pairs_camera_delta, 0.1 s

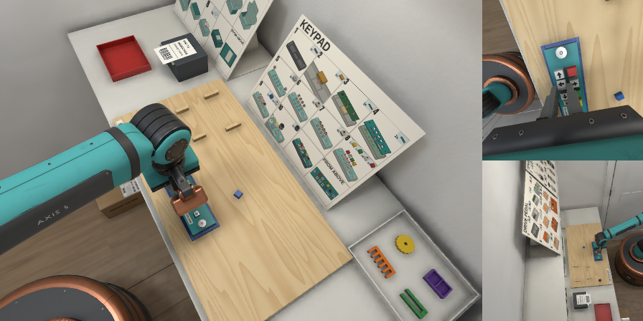R -154 62 692, -7 48 88, 85 -43 30, 16. Camera 721, 7 -48 -87

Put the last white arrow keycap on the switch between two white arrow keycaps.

position x=+2 y=-5 z=-11 grip=-16
